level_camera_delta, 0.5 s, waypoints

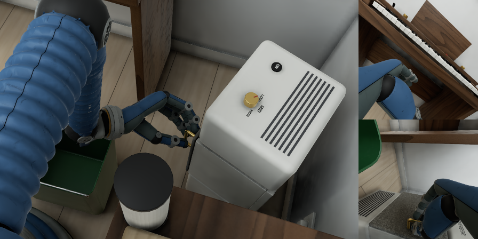R 74 1067 453, 80 50 -32, 37 0 93, 9, tips 27 55 198, 37 91 200, 7 89 200, -22 91 194. L -505 828 641, 94 33 9, 11 -5 -99, 154, tips 26 17 196, 37 -167 198, 7 -168 200, -22 -169 194. Camera 1441, 5 90 43, 100 -6 0

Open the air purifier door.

R475500528500494500491t501514496i500489497m500492498r500491500 L500500500i500500500m500500500
